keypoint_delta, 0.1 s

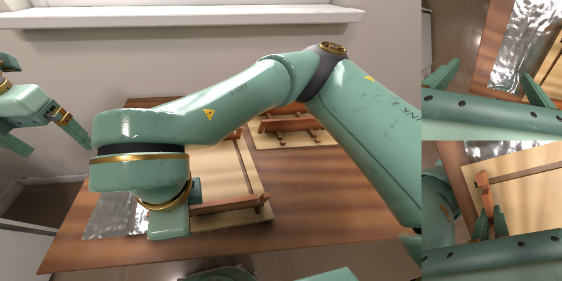R -59 314 76, 0 100 1, -14 -1 99, 10. L -318 229 176, 0 100 0, 99 0 14, 110. Base. Head -10 50. Camera 376, 0 77 64, 100 0 0

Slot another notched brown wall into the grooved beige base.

R501509500498500509501500490 L500500500 B500500500 E501500
